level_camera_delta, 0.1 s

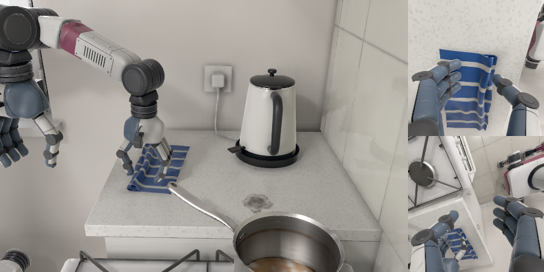R -319 334 641, 0 100 0, -96 0 29, 60, tips 0 -40 145, 23 38 147, 0 38 147, -23 38 147. L -141 467 821, -4 100 0, -99 -4 10, 54, tips 0 38 145, 23 -33 147, 0 -34 147, -23 -34 147. Camera 1416, 0 41 91, 100 0 0

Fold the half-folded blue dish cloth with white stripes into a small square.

R500500500500500500501t500501500i500500500m500500500r500499500 L500508500500500499497t500499500i500502500m500502500r500502500
